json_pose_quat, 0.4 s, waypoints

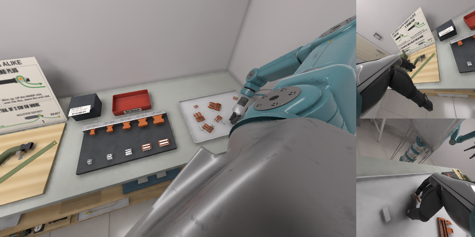R 158 -554 1, 0 0 -100, 1 100 0, 12, tips 17 27 106, 18 64 108, 6 43 71. L 462 226 227, 0 0 -100, -100 0 0, 96, tips 15 12 123, 21 -106 124, 4 -106 125. Base. Head -49 52. Camera 111 -57 526, 41 -47 -78, -75 -66 0
{"right": {"position": [0.158, -0.554, 0.001], "rotation": [0.001, -0.003, -1.000, 0.001], "gripper": 0.012, "thumb": [0.017, 0.027, 0.106], "index": [0.018, 0.064, 0.108], "middle": [0.006, 0.043, 0.071]}, "left": {"position": [0.462, 0.226, 0.227], "rotation": [0.000, 0.707, -0.707, 0.000], "gripper": 0.096, "thumb": [0.015, 0.012, 0.123], "index": [0.021, -0.106, 0.124], "middle": [0.004, -0.106, 0.125]}, "base": [0.000, 0.000, 0.000], "head": [-0.850, 0.899]}

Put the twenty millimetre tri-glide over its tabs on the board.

{"right": {"position": [0.158, -0.555, 0.001], "gripper": 0.004, "thumb": [0.017, 0.032, 0.106], "index": [0.018, 0.059, 0.108], "middle": [0.006, 0.043, 0.074]}}
